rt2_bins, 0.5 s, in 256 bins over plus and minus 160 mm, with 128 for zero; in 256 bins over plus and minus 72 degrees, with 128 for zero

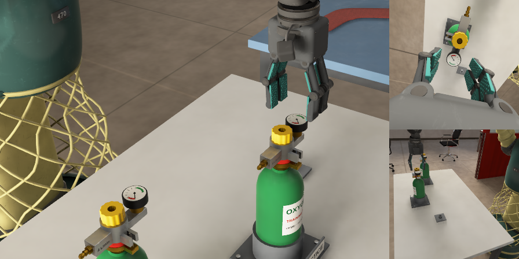R 917 -199 317, 3 0 -100, -99 14 -3, 64. Camera 1220 -978 820, -45 70 -56, 85 52 -5

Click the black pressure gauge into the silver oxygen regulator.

0 128 127 163 128 128 128 109
